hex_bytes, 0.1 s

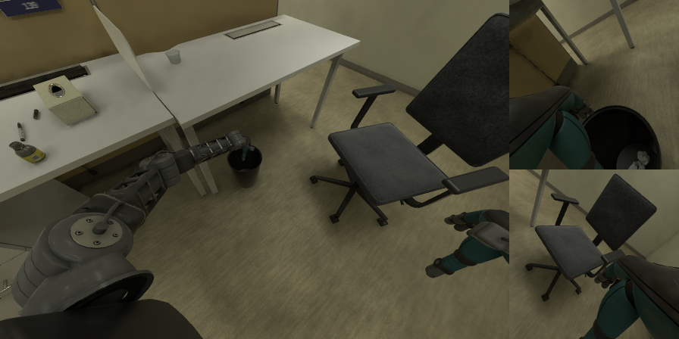R 335 320 57, 0 100 0, 74 0 67, 96, tips 15 -12 123, 21 106 124, 4 106 125, -13 107 122. L -48 775 654, -1 100 1, -27 1 -96, 96, tips 15 12 123, 21 -104 125, 4 -106 126, -12 -107 121. Base. Head 48 56. Camera 1166, 0 83 56, 100 0 0

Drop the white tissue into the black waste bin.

80080080080080080000080080080080080080080080080080080080086185F7C983680E7FE000800800800800800800800800800800800800800800800800800
